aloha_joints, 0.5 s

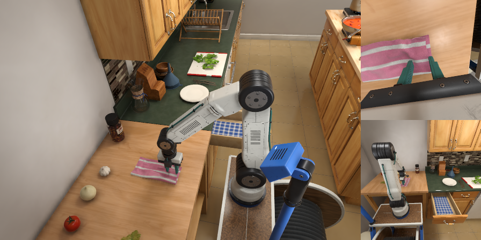R joints -5 -1 136 0 46 96, 604 0 957, 0 0 -100, -100 3 0, 38. Camera 305 666 1924, 24 -71 -66, -96 -26 -8
[-0.081, -0.023, 2.365, 0.001, 0.794, 1.682, 0.35]

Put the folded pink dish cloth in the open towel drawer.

[-0.081, 0.019, 2.388, 0.001, 0.728, 1.682, 0.35]
